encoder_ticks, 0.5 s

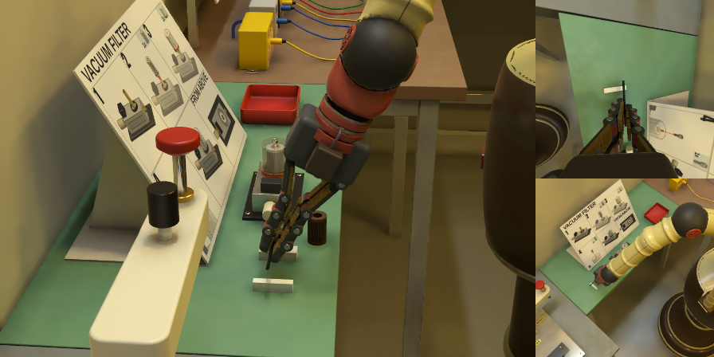R joints -64 23 37 85 -49 28 4, 399 541 51, 42 8 -90, 88 21 43, 2. Torso joints 257. Camera 76 1458 616, 31 -84 -44, -94 -33 -1
1318,2307,2472,3017,1490,2361,2094,2,257

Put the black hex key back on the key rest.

1311,2302,2487,3019,1474,2355,2119,0,257
